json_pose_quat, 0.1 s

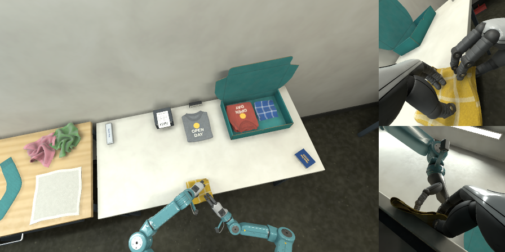R 599 -37 18, 84 44 -31, 28 15 95, 1, tips 16 38 122, 21 54 124, 4 55 124. L 640 2 16, 0 0 -100, -64 77 0, 44, tips 15 -18 124, 21 -76 125, 4 -77 125. Base. Camera 444 26 1344, 43 -4 -90, -20 -98 -5
{"right": {"position": [0.599, -0.037, 0.018], "rotation": [0.302, 0.418, 0.694, 0.502], "gripper": 0.001, "thumb": [0.016, 0.038, 0.122], "index": [0.021, 0.054, 0.124], "middle": [0.004, 0.055, 0.124]}, "left": {"position": [0.640, 0.002, 0.016], "rotation": [0.001, -0.342, 0.940, -0.001], "gripper": 0.044, "thumb": [0.015, -0.018, 0.124], "index": [0.021, -0.076, 0.125], "middle": [0.004, -0.077, 0.125]}, "base": [0.000, 0.000, 0.000]}

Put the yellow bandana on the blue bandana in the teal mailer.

{"right": {"position": [0.598, -0.038, 0.015], "gripper": 0.002, "thumb": [0.015, 0.036, 0.123], "index": [0.021, 0.053, 0.124], "middle": [0.004, 0.054, 0.124]}, "left": {"position": [0.640, 0.002, 0.015], "rotation": [0.000, -0.342, 0.940, 0.000], "gripper": 0.045, "thumb": [0.015, -0.017, 0.124], "index": [0.021, -0.077, 0.126]}}
